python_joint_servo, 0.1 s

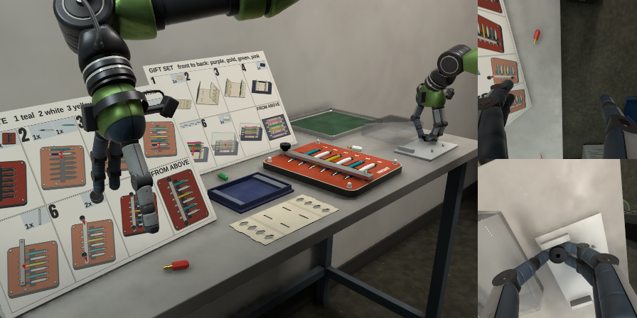R joints -6 -10 95 -11 -49 -161, 447 -195 29, -4 1 -100, -99 14 4, 21, tips 0 -20 145, 12 18 147, -12 17 147. L joints 71 53 28 -38 -94 -70, 223 843 187, -1 0 -100, -100 2 1, 126, tips 0 75 145, 12 -74 147, -12 -74 147. Torso joints 816. Base. Camera -320 1050 449, 76 -55 -34, -58 -81 -1
right.servo_j([-0.105, -0.182, 1.666, -0.193, -0.851, -2.818])
right.gripper.move(0.021)
right.move_thumb(0.000, -0.020, 0.145)
right.move_index(0.012, 0.018, 0.147)
right.move_middle(-0.012, 0.017, 0.147)
left.servo_j([1.238, 0.926, 0.486, -0.663, -1.648, -1.225])
left.gripper.move(0.126)
left.move_thumb(0.000, 0.075, 0.145)
left.move_index(0.012, -0.074, 0.147)
left.move_middle(-0.012, -0.074, 0.147)
torso.move(0.816)
base.move(0.000, 0.000, 0.000)

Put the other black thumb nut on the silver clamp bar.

right.servo_j([-0.105, -0.181, 1.664, -0.193, -0.850, -2.818])
right.gripper.move(0.004)
right.move_thumb(0.000, -0.006, 0.140)
right.move_index(0.012, 0.009, 0.143)
right.move_middle(-0.012, 0.009, 0.143)
